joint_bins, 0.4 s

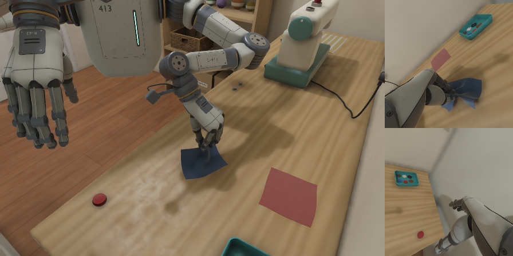R joints 95 27 -70 91 -118 95 -122, 527 -67 259, 0 0 -100, 100 0 0, 96, tips 15 -12 123, 21 106 124, 4 106 125, -13 107 122, -28 104 102. L joints 60 48 -73 122 36 -111 107, 416 199 52, -3 1 -100, -71 -71 1, 0, tips 14 -38 126, 22 -49 125, 3 -48 127, -13 -47 122, -27 -49 110. Torso joints 482. Camera 890 78 506, -76 14 -63, 17 98 1

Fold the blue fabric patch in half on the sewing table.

128 128 128 128 128 128 128 255 128 128 128 128 128 128 128 128 128 128 128 128 128 128 128 129 127 135 116 138 139 120 0 128 128 128 128 128 128 128 128 128 128 128 128 128 128 128 128
